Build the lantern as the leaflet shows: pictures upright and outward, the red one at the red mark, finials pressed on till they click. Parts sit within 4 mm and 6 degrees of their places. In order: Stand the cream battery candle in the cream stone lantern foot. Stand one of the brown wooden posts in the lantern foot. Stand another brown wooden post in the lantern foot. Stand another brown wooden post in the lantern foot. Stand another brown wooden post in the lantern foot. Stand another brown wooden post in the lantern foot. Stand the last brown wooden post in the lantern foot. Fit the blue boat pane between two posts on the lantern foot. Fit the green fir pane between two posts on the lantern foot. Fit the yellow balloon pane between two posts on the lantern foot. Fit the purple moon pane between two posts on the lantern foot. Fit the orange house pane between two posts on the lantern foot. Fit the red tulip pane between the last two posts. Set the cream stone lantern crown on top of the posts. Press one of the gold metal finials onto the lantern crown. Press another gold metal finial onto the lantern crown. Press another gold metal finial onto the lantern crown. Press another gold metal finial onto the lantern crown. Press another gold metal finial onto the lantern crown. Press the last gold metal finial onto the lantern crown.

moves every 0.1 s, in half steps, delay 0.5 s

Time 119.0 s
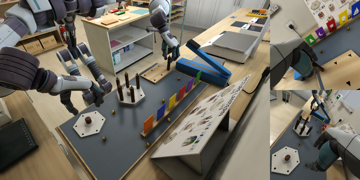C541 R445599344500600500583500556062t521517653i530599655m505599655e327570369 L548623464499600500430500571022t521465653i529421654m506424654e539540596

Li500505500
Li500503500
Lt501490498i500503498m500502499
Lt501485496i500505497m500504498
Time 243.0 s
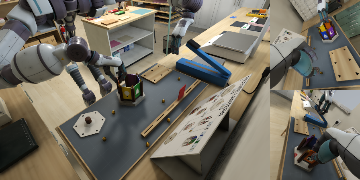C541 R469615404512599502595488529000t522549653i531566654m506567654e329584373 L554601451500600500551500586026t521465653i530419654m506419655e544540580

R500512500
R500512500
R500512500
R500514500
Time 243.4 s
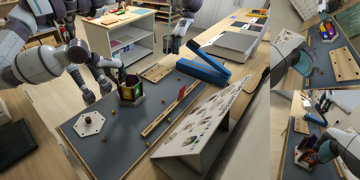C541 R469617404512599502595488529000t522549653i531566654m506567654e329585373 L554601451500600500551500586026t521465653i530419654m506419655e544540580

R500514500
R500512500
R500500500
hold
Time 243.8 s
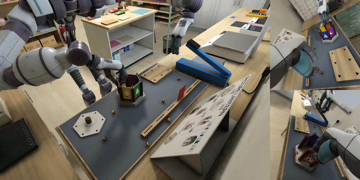C541 R469620404512599503595488529000t522549653i531566654m506567654e328586374 L554601451500600500551500586026t521465653i530419654m506419655e544540580

hold
hold
hold
hold
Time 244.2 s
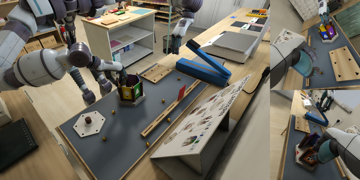C541 R469621404512599502595488528000t522549653i531566654m506567654e328587374 L554601451500600500551500586026t521465653i530419654m506419655e544540580

Rt502517494
Rt501508498i499495498m500497499
Rt500499500i500501500m500501500
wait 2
Rt500500499i500501500m500501500
Rt500499500i500502500m500502500
Rt500494500i500507500m500507500
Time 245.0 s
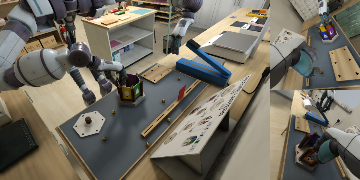C541 R469621404512599502595488529000t522547653i530568654m506568654e328587374 L554601451500600500551500586026t521465653i530419654m506419655e544540580

Rt500490500i500510500m500509500
Rt500490500i500510500m500510500
Ri499506500
Ri499503500
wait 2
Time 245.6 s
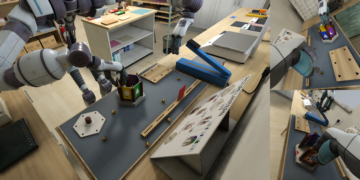C541 R469621404512599502595488529009t522543653i531573654m506573654e328587374 L554601451500600500551500586026t521465653i530419654m506419655e544540580

hold
R500488500
R500474500
R500452500m499500500
R500438502
R493432495502504500500
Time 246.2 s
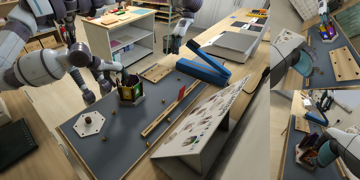C541 R469621404512599502595488529025t522535653i530581654m506581654e328587374 L554601451500600500551500586026t521465653i530419654m506419655e544540580

R485440485502506502500
R470462466501512506500
R461480452499518506500
R453496440498522508500
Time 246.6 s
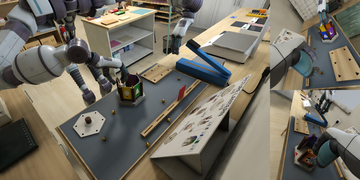C541 R469615404512599502595488528025t522535653i530581654m506581654e329585373 L554601451500600500551500586026t521465653i530419654m506419655e544540580

R449502437500524508500e446470504
R449502437500524508500e446468506
R449504439498524508500
R448508441498524508500
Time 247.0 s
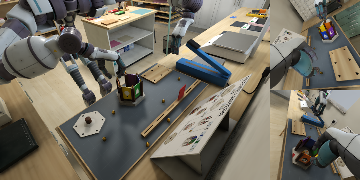C541 R464604398509600502597491521026t522535653i530581654m505581654e325579372 L555601451500600500551500586026t521465653i530419654m506419655e544540580

R449514439500522508500
R451520437499522506500
R455530440499520504500
R456540445500518502500
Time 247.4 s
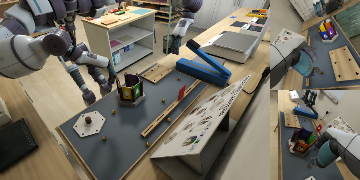C541 R453605386504600501600496504026t522535653i530581654m505581654e314573373 L554601451500600500551500586026t521465653i530419654m506419655e544540580

R459544449500518500500
R458546453498518500500
R458544455498516500500
R468534465500512500500
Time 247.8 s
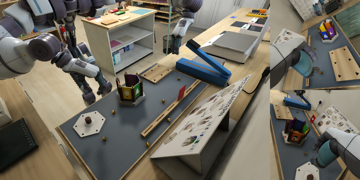C541 R443609374500600500599500489026t522535653i530581654m505581654e304570376 L554601451500600500551500586026t521465653i530419654m506419655e544540580

R480522478500508500500
R492510490
hold
hold
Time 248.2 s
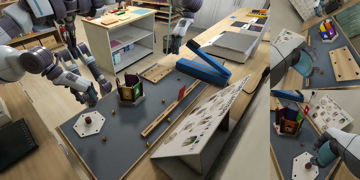C541 R435618364500600500597500477026t522535653i530581654m505581654e296568380 L554601451500600500551500586026t521465653i530419654m506419655e544540580

hold
L500500492500494500500
L500502480500488500500
L499506461498478500500
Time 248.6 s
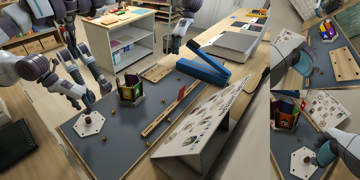C541 R432621361500600500597500474026t522535653i530581654m505581654e293568381 L554601451500600500551500586026t521465653i530419654m506419655e544540580

L500508449498468500500
L499510443496462499500
L497508440496462499500e503484474
L497510440496462499500e504482468
Re498492500 L497508440496462497500e503478464
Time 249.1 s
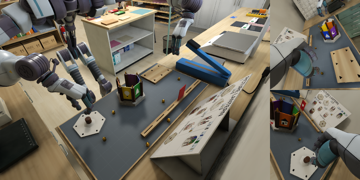C541 R432620361500600500597500474026t522535653i530581654m505581654e293568381 L555602447500600500544500590026t521465653i530419654m506419655e544540578

L497512440496460497500e504484460
Re498488500 L496504436496462497500e503476456
L495516440496462499500e502484449
L499502435494462497500e500476447
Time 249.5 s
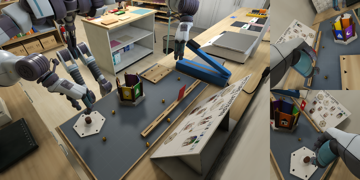C541 R432620361500600500597500474026t522535653i530581654m505581654e293568381 L554603435500600499519501598026t521465653i530419654m506419655e545537572

L498512438496460497500e499482441
L495514440496460497500
L498504436496462497500
L498510438496462499500
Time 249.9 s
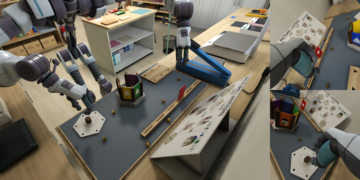C541 R432620361500600500597500474026t522535653i530581654m505581654e293566381 L554605423501600497493503600026t521465653i530419654m506419655e545533563

L498510438496462499500
L500508439496460497500e491498429
L498506438496460497500e488496424
L497510442496462497500
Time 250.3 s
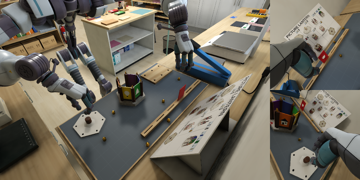C541 R432620361500600500597500474026t522535653i530581654m505581654e293566381 L553607411502600496466504594026t521465653i530419654m506419655e545531551

L497520451498470498500
L499542463500478498500
L501560482500486498500
L503570494e498532481
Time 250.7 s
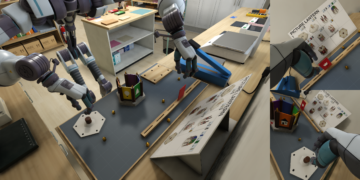C541 R432621361500600500597500474026t522535653i530581654m505581654e293567381 L553609401503600495446506584026t521465653i530419654m506419655e544531541

L502562502e500526492
L500542502e499518496
L498520502
hold
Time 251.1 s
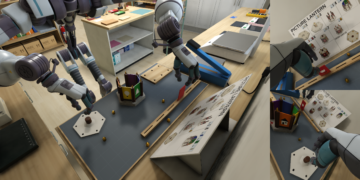C541 R432621361500600500597500474026t522535653i530581654m505581654e293567381 L553616391504600495430507571026t521465653i530419654m506419655e541535526

hold
hold
hold
L502498500t500497500i500502500m500504500
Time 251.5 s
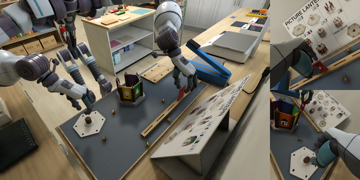C541 R432620361500600500597500474026t522535653i530581654m505581654e293566381 L553625392505600495430507571026t521465653i530419654m506419655e541539524

Lt500496500i500504500m500505500
L502498500m500505500
Lt500497500i500504500m500505500
Lt500497500i500504500m500505500
Lt500497500i500504500m500505500
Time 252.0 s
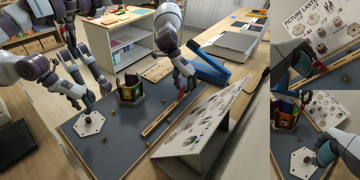C541 R432621361500600500597500474026t522535653i530581654m505581654e293566381 L553626392505600495430507571025t521465653i530419654m506420655e541540524

Lt500497500i500504500m500505500
Lt500497500i500504500m500505500
Lt500497500i500505500m500505500
Lt500497500i500505500m500504500
